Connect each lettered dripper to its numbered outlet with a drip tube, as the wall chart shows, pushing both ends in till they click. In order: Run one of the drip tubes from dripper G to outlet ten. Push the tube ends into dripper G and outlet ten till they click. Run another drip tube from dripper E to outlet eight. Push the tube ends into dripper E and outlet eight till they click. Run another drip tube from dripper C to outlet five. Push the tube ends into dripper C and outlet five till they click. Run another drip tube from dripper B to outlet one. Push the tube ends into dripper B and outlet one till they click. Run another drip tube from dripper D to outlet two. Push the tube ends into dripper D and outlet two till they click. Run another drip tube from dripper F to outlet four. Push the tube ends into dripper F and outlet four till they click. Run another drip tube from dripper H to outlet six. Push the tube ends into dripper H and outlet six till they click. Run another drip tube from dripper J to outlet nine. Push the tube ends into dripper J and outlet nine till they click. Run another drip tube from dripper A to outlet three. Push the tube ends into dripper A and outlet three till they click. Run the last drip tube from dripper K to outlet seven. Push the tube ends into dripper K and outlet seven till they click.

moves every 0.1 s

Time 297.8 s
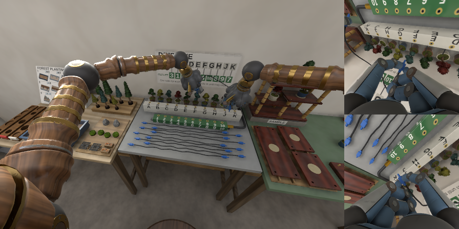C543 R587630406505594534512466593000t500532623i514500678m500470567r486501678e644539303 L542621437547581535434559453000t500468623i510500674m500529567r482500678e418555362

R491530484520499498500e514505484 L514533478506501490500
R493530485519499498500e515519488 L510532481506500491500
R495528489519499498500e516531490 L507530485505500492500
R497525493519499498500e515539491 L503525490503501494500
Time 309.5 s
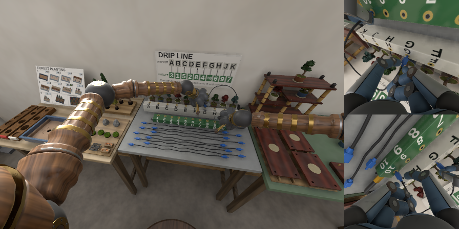C543 R585655409509571570509429570000t500533624i523500679m500470567r478501679e653565297 L558645438557571541442571459000t500467625i514500678m500529567r486500678e426576364

Li490500496r508500497
Rt500502498 Li491500496r508500497
Lt500499496i490500494r508501497
Li488500493r509501496
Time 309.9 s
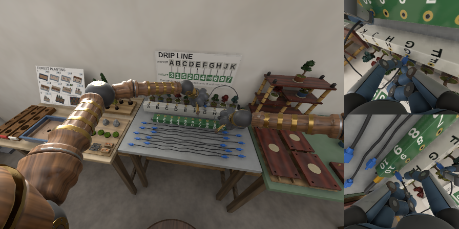C543 R585655409508571570509429570000t500533625i523500679m500470567r478501679e653565297 L558645438557571541442571459000t500467624i510500677m500529567r490500677e426576364

Lr511501494
Lt500498498i488500493r512502493
Rt500501496 Lt500498497
Lt500499495
hold
Ri494500500r506499500
Rt500502498
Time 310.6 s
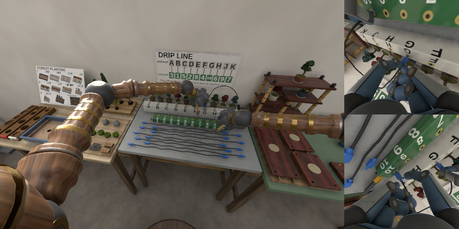C543 R585655409508571570509429570000t500533624i522500679m500470567r479500679e653565297 L558645439557571541442571459000t500468623i510500677m500528567r490500677e426576364

Ri494500500r506500500
Ri492500498r508500498
Rt500501497i491500497r509500497
Ri491500496r509500496
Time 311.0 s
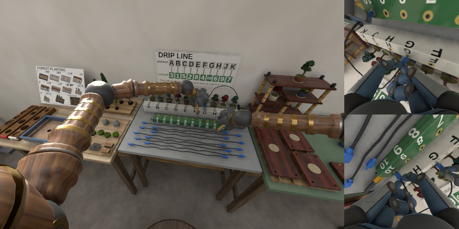C543 R585655409508571570509429570000t500533625i513500678m500470567r488500678e653565297 L558645439557571541442571459000t500468623i510500677m500529567r490500677e426576364

Rt500501496i490500495r510500495
Rt500501496i490500495r510500494
hold
Rt500502498
Rt500502497
Rt500501495
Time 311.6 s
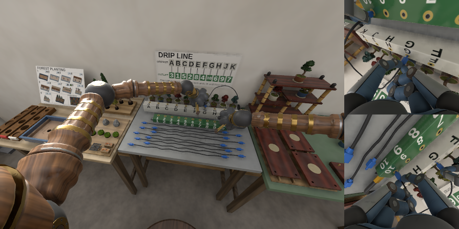C543 R585655409508571570509429570000t500533623i511500678m500471567r489500678e653565297 L558645439557571541442571459000t500468623i510500677m500528567r490500677e426576364

hold
hold
R499502499 L499504499
R498506498 L499508498
R498509497 L499512498
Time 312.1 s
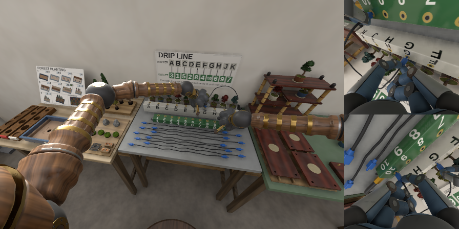C543 R585656409508570571509429570000t500532623i511503678m500471567r489503677e653566298 L558647439558570541443571459000t500468624i510497677m500528567r490498677e426577364

R499511498 L498514499
R500513498t500501495 L498515499499500500500t500498497i490505494r511504494
R500514498 L499516499t500499495i489509493r512509493
R500512499t500501496 L499517499i488509493r512509493
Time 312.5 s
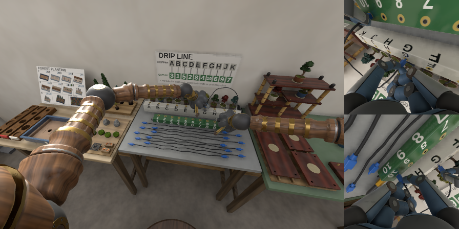C543 R585659410509570571509428569000t500532623i511507677m500471567r489507677e653569299 L558649439559569542443572460000t500468623i510494676m500528567r491492676e426580365

R500513499498500500500t500502497 L499518500t500499496i488509493r512509493
Rt500502498 L499518500498500502500t500498497i489509493r512509493
Rt500502498 Lt500498497i489509494r512509493
hold
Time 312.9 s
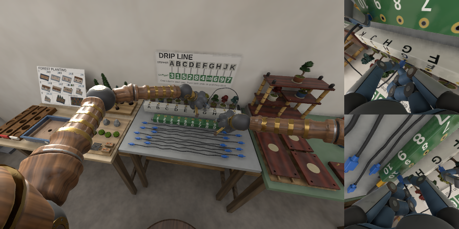C542 R585659410509570571509429569000t500532624i511509677m500471567r489509676e653570299 L558649439559569541444572459000t500468624i511490676m500528567r491489675e426581365

hold
L500515500498499503500
L498513500497499505500
L496511499497500507500
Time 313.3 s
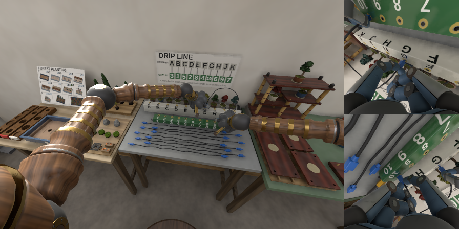C542 R585659410509570571509429569000t500533624i511509677m500471567r489509676e653570299 L558649439557572541442570458000t500467624i511490676m500528567r491488675e426580365

L496512499497500506500
L498513499
Lt500498498i493509498r508509497
Lt500498497i494509499r507509498
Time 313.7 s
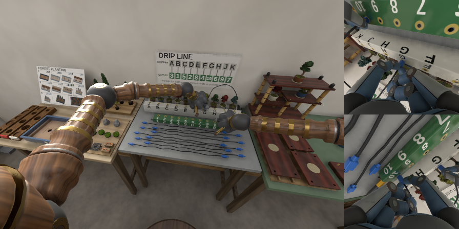C543 R585659410509570571509429569000t500533624i511509677m500471567r489509676e653570299 L557650438555574540440568457000t500467625i511492676m500528567r491491676e427578365

Lt500499495
Lt500499495i493509498r508509497
Li491509496r510509495
Li490509495r511509493
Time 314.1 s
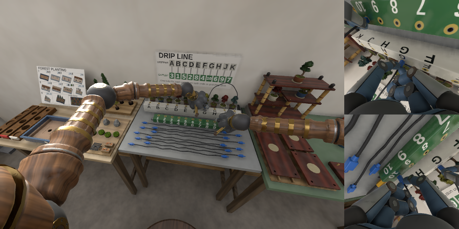C543 R585659410509570571509429569000t500533624i511509677m500471567r489509676e653570299 L557650438555574540440568457000t500468624i511492677m500528567r491491676e427578365

hold
R500508501 L500510501500500501500
R500502502 L502504502501500499500
R500497503498500500500 L503500502501500498500
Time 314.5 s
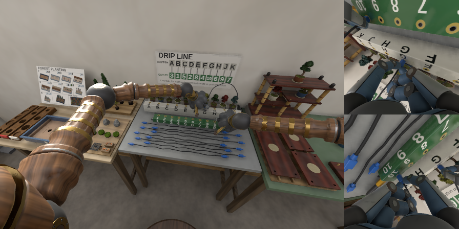C543 R585658410509571570509429570000t500533624i511506677m500471567r488506677e653569298 L557649438556572541441569458000t500468623i510495677m500528567r491494676e426579365

R500498502 L502501502
hold
R499501499
Ri491498495r510498495
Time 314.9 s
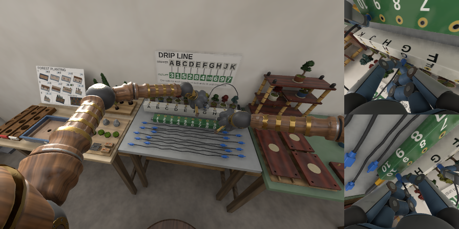C543 R585657409509571570509430571000t500533624i511502678m500471567r488502677e653568298 L557649438557572541442570458000t500468624i510498677m500528567r491497676e425579364

hold
Rt500501495
hold
Lt500499495i506500501r494500501
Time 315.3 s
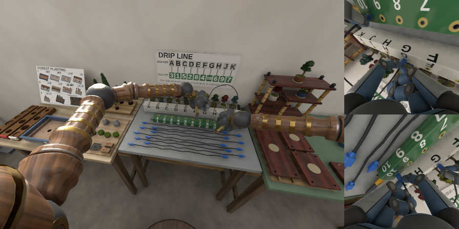C543 R585657409509571570509430571000t500532623i511502678m500471567r489502677e653568298 L557649438557572541442570458000t500468623i510498677m500528567r491497676e426579364

Lt500499496
hold
Lt500498497i506502500r494501500
Lt500498498i506502500r494502500
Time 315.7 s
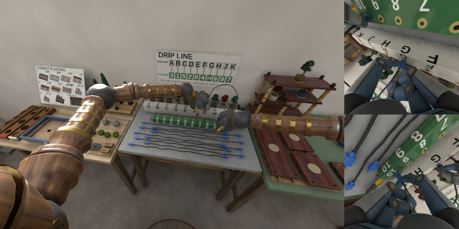C543 R585657409509571570509430571000t500532623i511502678m500471567r489502677e653567297 L557650438556572541441569458000t500468624i517498677m500528567r484497676e426579363

Lt500498497i506501500r494501500
Lt500499495i505501500r493501502
Li502501501r496502502
Lt500499495
Lr500501501
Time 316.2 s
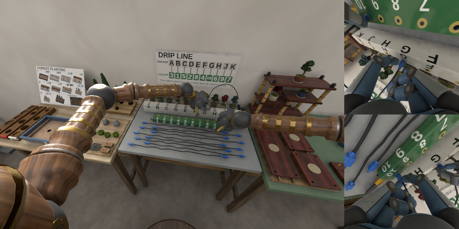C543 R585657409509571570509430571000t500532623i511502678m500471567r489502677e653567297 L557650438556572541441569458000t500468623i523500678m500528567r477499678e426579364

hold
Lt500498496
Lt500498497
Rt500501495i506500501r494500501 Lt500498497
Rt500501496 Lt500498498
Rt500502497
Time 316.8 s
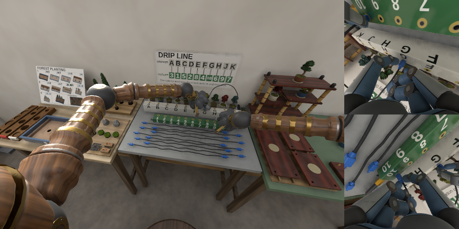C543 R585658409509571570509430571000t500532623i515503678m500471567r485503677e653568297 L557650438556572541441569458000t500467625i523500679m500528567r477499679e426579363

Rt500502498i506499500r494499500
Rt500502498i506499500r494499500
Rt500502497i506498500r494498500
Rt500501495r497498501 Lt500499496
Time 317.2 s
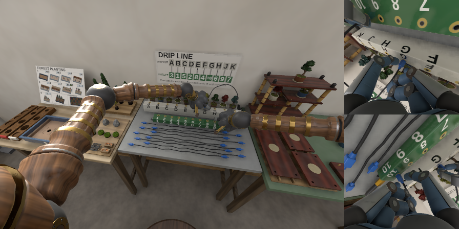C543 R585658409509571570509430571000t500532624i521501678m500471567r479501678e653568297 L557650438556572541441569458000t500467625i523500679m500528567r477499679e426579363

Rt500501495i501499501 Lt500499495
Rt500501495 Lt500499496
Rt500501495
Lt500498498
Rt500502496
Rt500502497
R499499498t500502497 L498499498
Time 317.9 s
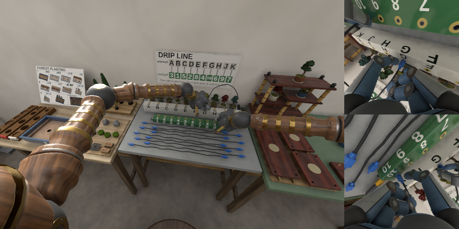C543 R585658409509571570509430571000t500532623i522501679m500471567r477500678e653568297 L557650438556572541441569458000t500467625i523500679m500528567r477499679e426579363

R498495493t500502497e500495501 L493495495
R497489486t500502498 L486489491t500499496
R496483477 L475483483t500499495r500501500
R495481470499499500500e507484488 L466481477499501500500t500499496e465487494
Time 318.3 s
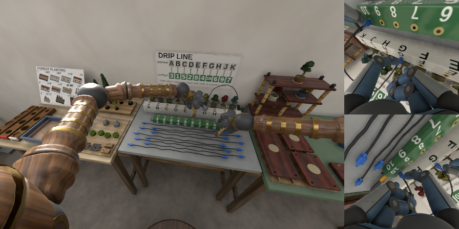C543 R583654401508571569509430571000t500533625i522501679m500471567r477500678e654565294 L550646432556572541441569458000t500467624i523500679m500528567r477500679e418577362

R495480469493492500500 L459481475496504505500e466476493
R496482471487485500500 L456484474493508510500t500498498e473470494
R496485474484482500500t500501496 L456486475491510513500
R496488476482482500500e489446495 L457490475490509515500
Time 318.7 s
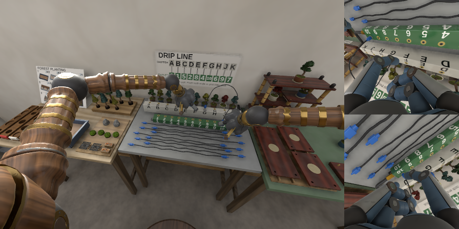C543 R582647389496583556492444583000t500533624i522500679m500471567r477500678e656544289 L531639422549583528428556460000t500467625i523500679m500528567r477500679e404565359

R496488478482483498500e490463498 L457491475490509516500
R495489477482483497500e495484500 L455492474491510517500
R494491476481482496500t500502498e495495505 L452494472491510518500t500499496
R493493476481481495500e492498512 L449496470491510519500t500499495
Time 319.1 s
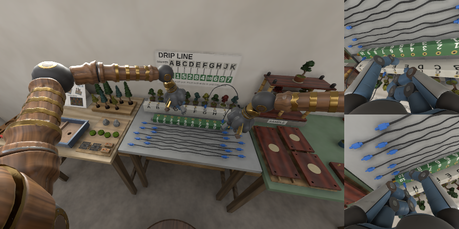C543 R580643378489595530467468589000t500533625i522500679m500471567r477500678e653533287 L510637410529595512412532465000t500467624i523500679m500528567r477500679e398553356

R492495477481480493500e493510518 L447499469492510519500t500499496
R491497477481480491500e489512525 L446501469493510519500
R490499478482481490500e481504531 L447503468493510520500t500498498
R490501479483481489500t500501496e475497534 L448504469493510521500
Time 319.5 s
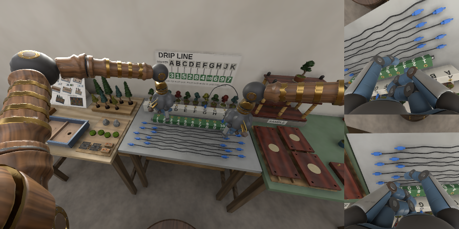C543 R577643367498600503440496580000t500533625i522500679m500471567r477500678e649535295 L486638396503600501403503477000t500467625i523500679m500528567r477500679e393544351

R490503480484481487500t500501495e470496537 L449506470494510521500
R491505481485481486500t500501496e466498539 L451507471496510520500
R490506482486481485500e464499539 L453509471497510520500
R490508483487481484500t500502498e460501540 L457512473497509521500t500499496
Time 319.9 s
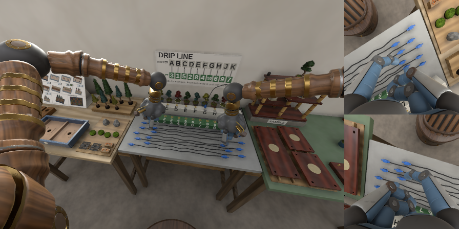C543 R574646358520597484422525557000t500533624i522500679m500471567r477500678e637533309 L465642383474597498404474492000t500467625i523500679m500528567r477500679e392536349

R489511484489481483500e457504540 L461514475498509521500t500499495
R490513485490481483500e455507539 L465515476499510521500t500499496e515506509
R490515487491481482500e452510538 L469516478500510521500e514518512
R489516488493480481500e449512536 L473518480500510521500t500498498
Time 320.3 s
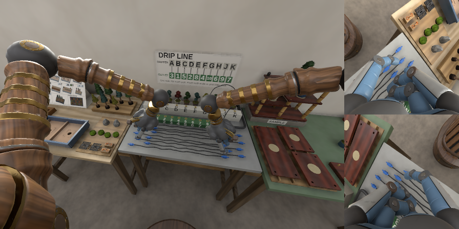C543 R571651352549585481420552529000t500533625i522500679m500471567r477500678e619535324 L449649374447585503415447506000t500467624i523500679m500528567r477500679e397537351

R489519490494482481500t500501496e446518535 L478521482501509520500
R489522492495485482500 L484523484502507519500
R490523494497490487500 L490523488502505515500
R492521496499495493500 L497522492
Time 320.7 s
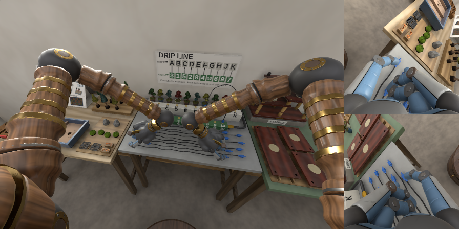C543 R568660349569571487430570510000t500533624i522500679m500471567r477500678e599543337 L442658368430570511431429512000t500467625i523500679m500528567r477500679e409544357

R495515498t500502498 L501515495t500499496
R498507498 L501506497500500501500t500499495
Lt500499496
hold
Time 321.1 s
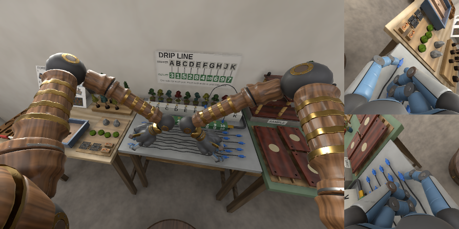C543 R567663349570570488430571510000t500533625i522500679m500471567r477500678e596547339 L442661368429570511431428512000t500467624i523500679m500528567r477500679e411548359

Lt500498498
Rt500501496
Rt500501495
Rt500501496 L501500499
L502500499
Rt500502498 Lt500499496
